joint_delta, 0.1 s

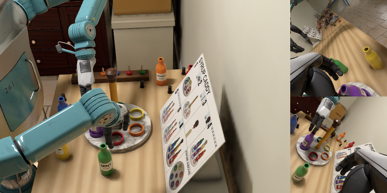R joints 91 43 -76 89 109 -72 -40, 510 -146 247, 0 0 -100, 11 99 0, 59, tips 15 10 124, 21 84 125, 4 84 125. L joints 111 45 -113 138 65 -42 37, 341 67 178, 0 0 -100, -40 91 0, 46, tips 15 -16 125, 23 -77 125, 6 -78 125. Torso joints 326. Base. Camera 789 -874 1026, -20 74 -64, 97 23 -4

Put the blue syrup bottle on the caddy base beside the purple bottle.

R500500500500500500500501t500501500i500500500m500500500 L514506486513554530404501t500500500i500499500m500499500 B500500500
